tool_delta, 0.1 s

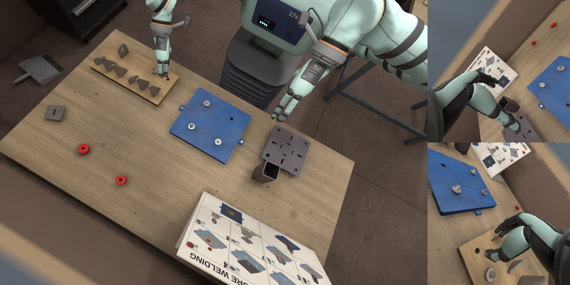R -98 596 459, 0 100 0, -11 0 -99, 39, tips 13 14 104, 18 64 105, 4 65 105. L 221 397 238, 0 100 0, 49 0 87, 81, tips 13 10 103, 18 -89 104, 3 -90 105. Base. Camera 690, 11 95 30, 99 -12 0

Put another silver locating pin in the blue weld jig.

R469482502501500500499t500499500i500500500m500499500 L500500500500500500500 B500500500
